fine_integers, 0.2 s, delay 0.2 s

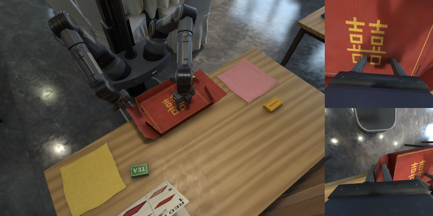R 401 -236 827, 1 34 -94, 2 94 34, 19. L 548 25 795, 1 0 -100, 1 100 0, 70. Base. Camera 1035 -358 1706, -49 25 -83, 56 83 -8
40124,-23557,82727,294,30846,5383,1874,54827,2543,79483,229,31351,-2,6959,0,0,0

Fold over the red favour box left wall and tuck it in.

40162,-23473,82834,310,31339,1718,1216,54737,2574,78318,217,31388,7,6965,2,-1,0
